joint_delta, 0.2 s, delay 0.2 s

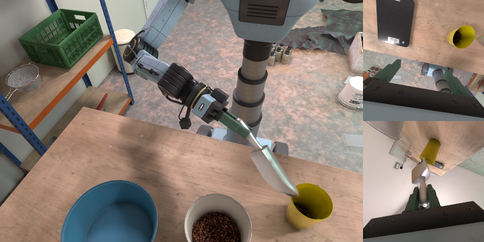R joints 45 27 -48 101 83 -42 -69, 497 33 218, 28 92 -28, -79 6 -61, 21. L joints 88 60 -75 96 -90 103 -144, 460 359 246, 0 0 -100, 0 -100 0, 110. Torso joints 368. Camera 880 48 684, -60 -27 -75, -34 94 -7

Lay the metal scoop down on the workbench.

R454600514593465530380479
